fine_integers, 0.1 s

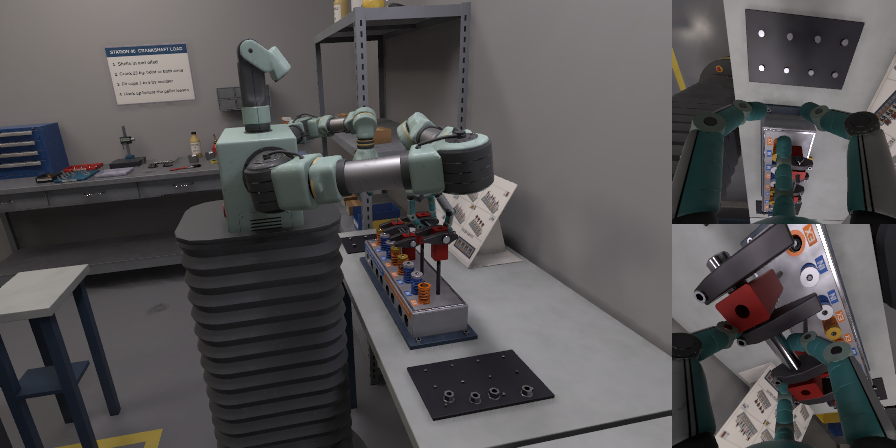R 423 -109 244, 15 0 -99, -49 87 -8, 58, tips 0 -50 146, 10 6 146, -43 26 146. L 377 359 224, 0 0 -100, 82 57 0, 41, tips 0 28 146, 25 -14 146, -25 -14 147. Base. Camera 34 -1056 625, 15 93 -34, 98 -18 -6
42261,-10894,24445,-7683,28978,-637,5842,0,-4990,14591,994,612,14607,-4281,2595,14596,37726,35863,22384,14490,27853,-35,4065,0,2788,14611,2463,-1447,14617,-2474,-1419,14673,0,0,0

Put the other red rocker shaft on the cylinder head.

42177,-10844,24131,-7667,28956,-642,4376,0,-2150,13955,-2073,-994,12097,-844,132,13395,37698,35851,22400,14488,27849,-36,4070,0,2714,14610,2421,-1434,14609,-2470,-1405,14679,-1,-3,-1
